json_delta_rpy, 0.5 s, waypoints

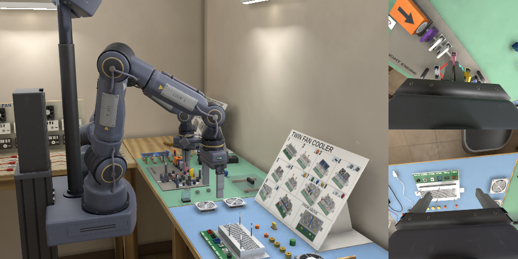R 360 -369 161, 0 0 -100, 0 100 0, 110. L 463 241 51, 0 0 -100, 70 -71 0, 4. Base. Camera -68 -1518 605, 30 93 -21, 95 -31 0

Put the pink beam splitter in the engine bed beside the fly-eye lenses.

{"right": {"position": {"x": 0.2, "y": -0.1, "z": 0.0}}, "left": {"position": {"x": -0.3, "y": -0.3, "z": -13.9}, "grip": 0.00}, "base": {"forward": 0.1, "left": 0.1, "turn_left": 0.0}}
